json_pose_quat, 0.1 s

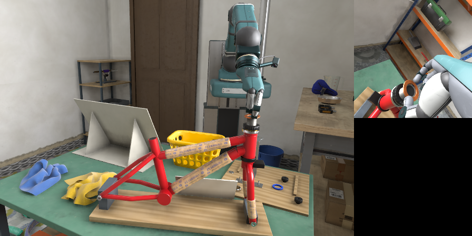R 794 -49 1062, 0 0 -100, 100 -9 0, 20, tips 16 22 107, 17 70 108, 6 44 67. Base. Camera 1470 -212 1234, -97 -6 -26, -6 100 2
{"arm": {"position": [0.794, -0.049, 1.062], "rotation": [0.000, 0.738, 0.675, 0.001], "gripper": 0.020, "thumb": [0.016, 0.022, 0.107], "index": [0.017, 0.070, 0.108], "middle": [0.006, 0.044, 0.067]}, "base": [0.000, 0.000, 0.000]}

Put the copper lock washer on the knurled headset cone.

{"arm": {"position": [0.793, -0.049, 1.057], "rotation": [-0.003, 0.735, 0.678, -0.001], "gripper": 0.006, "thumb": [0.017, 0.025, 0.106], "index": [0.018, 0.065, 0.107]}}
